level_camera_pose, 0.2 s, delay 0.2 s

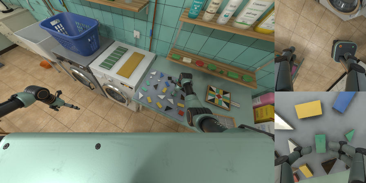R 354 766 424, 0 100 0, 67 0 74, 38, tips 0 -28 129, 12 27 130, -12 27 131. L -510 644 227, 0 100 0, 100 0 0, 126, tips 0 75 145, 12 -74 147, -12 -74 147. Base. Camera 801, 0 87 50, 100 0 0
R588691356500600500567500574038t500500500i500500500m500500500 L372661307500600500600500500126t500500500i500500500m500500500 B500500500

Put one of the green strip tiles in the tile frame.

R588693356500600500567500574038
